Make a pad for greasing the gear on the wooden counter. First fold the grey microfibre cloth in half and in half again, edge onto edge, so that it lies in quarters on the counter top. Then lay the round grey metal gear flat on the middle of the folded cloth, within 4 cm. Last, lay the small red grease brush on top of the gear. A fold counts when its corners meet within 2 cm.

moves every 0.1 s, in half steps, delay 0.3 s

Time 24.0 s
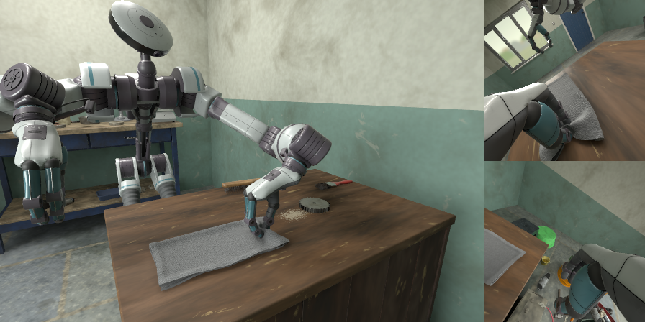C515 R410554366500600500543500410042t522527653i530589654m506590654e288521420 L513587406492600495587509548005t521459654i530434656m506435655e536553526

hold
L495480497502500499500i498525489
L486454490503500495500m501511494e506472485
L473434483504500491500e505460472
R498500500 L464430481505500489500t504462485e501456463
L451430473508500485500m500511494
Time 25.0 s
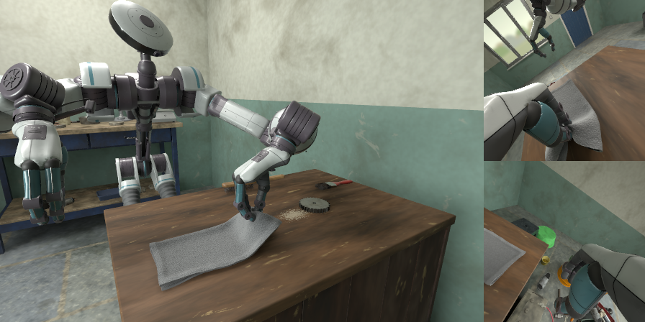C515 R410554366500600500543500410042t522527653i530589654m506590654e288521420 L507572402500600500588500548002t522458655i531437655m507435655e537544518

L417494453512500476500
L420510455512500476500t504461484e447468425
L426518457512500478500e443470430
L435526461509500480500
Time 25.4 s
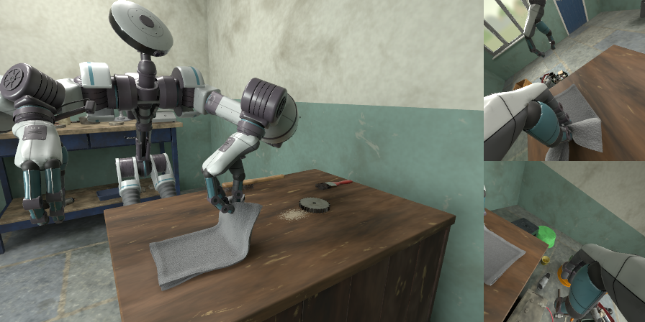C515 R410554366500600500543500410042t522527653i530589654m506590654e288521420 L492564394516598509586482548002t521459655i531437655m506436654e529535503

L440532467509500482500
L451538473508500485500
L460536478505500489500
L471534483502500490500
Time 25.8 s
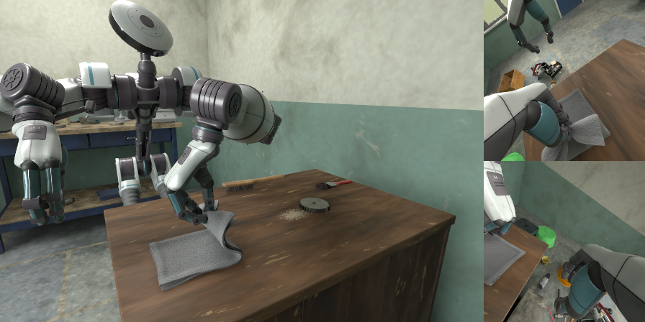C515 R410554366500600500543500410042t522527653i530589654m506590654e288521420 L477567385531593517582465545002t521459655i531438655m506437654e517530488

R502500500 L477530486501500494500
L480530489501500496500
L484528492
L489518495500502498500
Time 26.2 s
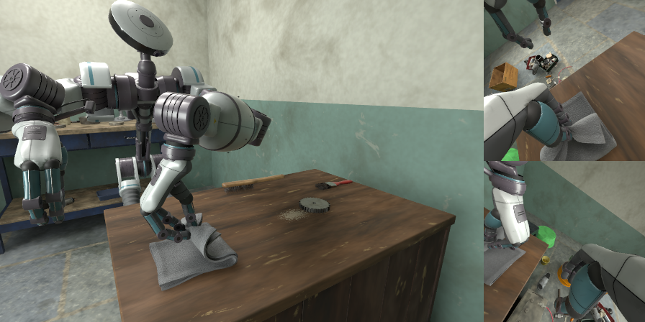C515 R410554366500600500543500410042t522527653i530589654m506590654e288521420 L469574381539589522578455544002t521459655i531438655m506437654e508530480

R500500500 L497506497
hold
hold
hold
